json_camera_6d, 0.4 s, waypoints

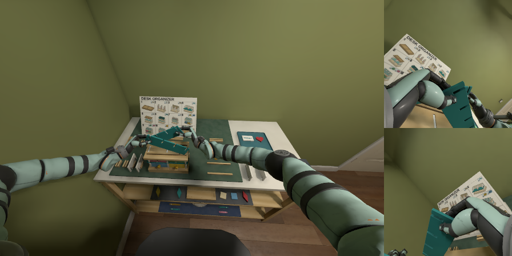R -77 18 677, -100 -5 5, 7 -72 69, 1, tips 13 32 104, 18 45 105, 4 46 105. L -205 58 623, 100 -4 3, 5 71 -70, 1, tips 12 -32 104, 17 -45 105, 3 -45 105. Base. Camera 1544, 0 -73 -68
{"right": {"position": [-0.077, 0.018, 0.677], "rotation": [0.001, -0.690, -0.724, 0.074, -0.722, 0.688], "gripper": 0.001, "thumb": [0.013, 0.032, 0.104], "index": [0.018, 0.045, 0.105], "middle": [0.004, 0.046, 0.105]}, "left": {"position": [-0.205, 0.058, 0.623], "rotation": [-0.006, -0.703, -0.711, 0.052, 0.710, -0.703], "gripper": 0.001, "thumb": [0.012, -0.032, 0.104], "index": [0.017, -0.045, 0.105], "middle": [0.003, -0.045, 0.105]}, "base": [0.000, 0.000, 0.000]}

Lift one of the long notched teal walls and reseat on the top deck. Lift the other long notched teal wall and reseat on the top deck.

{"right": {"position": [-0.077, 0.019, 0.678], "rotation": [0.000, -0.691, -0.723, 0.074, -0.721, 0.689], "gripper": 0.000, "thumb": [0.014, 0.045, 0.099], "index": [0.017, 0.036, 0.101], "middle": [0.003, 0.041, 0.103]}, "left": {"position": [-0.206, 0.059, 0.625], "rotation": [-0.002, -0.698, -0.716, 0.052, 0.715, -0.698], "gripper": 0.000, "thumb": [0.013, -0.046, 0.099], "index": [0.017, -0.035, 0.101], "middle": [0.004, -0.041, 0.102]}, "base": [0.000, 0.000, 0.000]}
